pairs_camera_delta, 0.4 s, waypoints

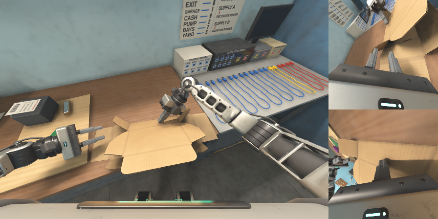R -16 50 530, -57 72 40, 76 28 59, 0. L -260 95 456, 81 -20 56, 14 98 15, 31. Base. Head 0 52. Camera 496, 0 -62 -79

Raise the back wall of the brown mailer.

R: position x=-3 y=-21 z=+0 rotation rx=-0.7 ry=-0.5 rz=-0.6 | L: position x=+0 y=+0 z=+0 rotation rx=+0.0 ry=+0.1 rz=+0.0 | base forward=+0 left=+0 turn_left=+0.0
